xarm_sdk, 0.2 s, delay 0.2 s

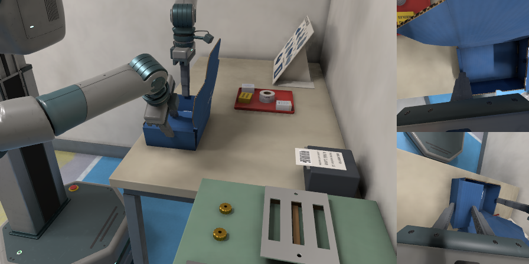R 553 -116 867, 0 61 -79, 0 79 61, 54. L 538 114 868, 0 0 -100, 1 -100 0, 0. Base. Camera 806 -909 1313, -19 85 -50, 98 21 -1
right.set_servo_cartesian([552.7, -115.9, 866.5, 142.6, -0.3, 180.0])
right.set_gripper_position(358)
left.set_servo_cartesian([537.5, 114.3, 868.1, -180.0, 0.0, 0.4])
left.set_gripper_position(0)
base.move(0.0, 0.0, 0.0)

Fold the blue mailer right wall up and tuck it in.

right.set_servo_cartesian([553.6, -98.6, 861.7, 156.0, -0.1, 179.9])
right.set_gripper_position(366)
left.set_servo_cartesian([537.9, 114.5, 862.5, -180.1, 0.0, 0.4])
